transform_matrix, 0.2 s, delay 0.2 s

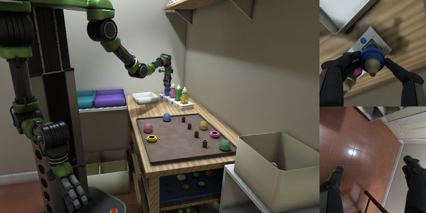R 471 -320 829, 66 -17 -73, 71 -18 68, 126, tips 0 -75 146, 12 74 147, -12 74 147. L 83 915 930, 0 0 -100, -18 98 0, 47, tips 0 32 145, 12 -32 147, -12 -31 147. Base. Camera 994 -642 1350, -51 80 -32, 84 54 0
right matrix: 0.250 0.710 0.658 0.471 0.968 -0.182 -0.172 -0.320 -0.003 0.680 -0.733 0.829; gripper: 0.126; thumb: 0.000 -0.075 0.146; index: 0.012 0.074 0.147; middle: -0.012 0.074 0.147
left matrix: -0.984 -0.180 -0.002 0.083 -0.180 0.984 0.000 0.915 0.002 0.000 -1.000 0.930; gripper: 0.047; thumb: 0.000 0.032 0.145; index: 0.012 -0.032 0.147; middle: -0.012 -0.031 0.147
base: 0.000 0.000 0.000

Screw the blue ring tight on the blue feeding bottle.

left matrix: -0.970 -0.242 0.006 0.083 -0.242 0.970 0.005 0.915 -0.007 0.003 -1.000 0.930; gripper: 0.046; thumb: 0.000 0.033 0.145; index: 0.012 -0.033 0.147; middle: -0.012 -0.032 0.147
